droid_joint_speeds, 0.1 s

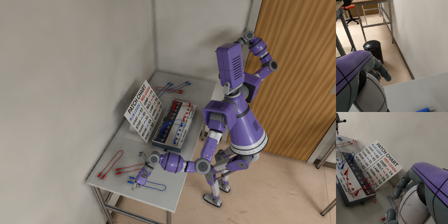R joints 116 106 -49 106 140 -89 -34, 291 -377 419, 16 21 -96, 58 77 27, 10, tips 17 29 106, 18 65 108, 6 43 74, -10 40 66. L joints 5 51 40 90 16 -75 97, 331 720 65, 44 16 -89, 36 -93 0, 47, tips 15 -5 123, 15 -89 124, 6 -43 74, -10 -40 66. Torso joints 444. Base. Camera -306 1232 1466, 42 -57 -70, -81 -59 -1

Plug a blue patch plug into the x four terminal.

[0.00, 0.00, 0.00, 0.00, 0.00, 0.00, 0.00, 0.89, 0.000, 0.000, 0.000, 0.000, 0.000, 0.000, 0.000, 0.000, 0.000, 0.000, 0.000, 0.000, 0.01, -0.02, -0.03, -0.02, -0.02, 0.03, 0.01, 0.52, 0.000, 0.000, 0.000, 0.000, 0.000, 0.000, 0.000, 0.000, 0.000, 0.000, 0.000, 0.000, 0.000, 0.000, 0.000, 0.00]
